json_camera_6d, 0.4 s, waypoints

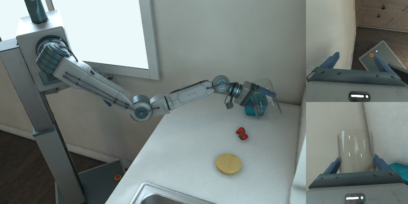R 484 1 1179, 92 38 -10, -14 56 82, 100. L -254 -20 1805, 52 76 38, -37 61 -70, 110. Camera 1798, -12 -81 -57
{"right": {"position": [0.484, 0.001, 1.179], "rotation": [-0.361, 0.741, -0.566, -0.141, 0.557, 0.819], "gripper": 0.100}, "left": {"position": [-0.254, -0.020, 1.805], "rotation": [0.769, -0.219, -0.600, -0.375, 0.607, -0.701], "gripper": 0.110}}

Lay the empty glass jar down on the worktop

{"right": {"position": [0.437, -0.013, 1.220], "rotation": [-0.321, 0.571, -0.756, -0.380, 0.653, 0.655], "gripper": 0.090}, "left": {"position": [-0.255, -0.020, 1.806], "rotation": [0.768, -0.221, -0.601, -0.375, 0.606, -0.701], "gripper": 0.110}}
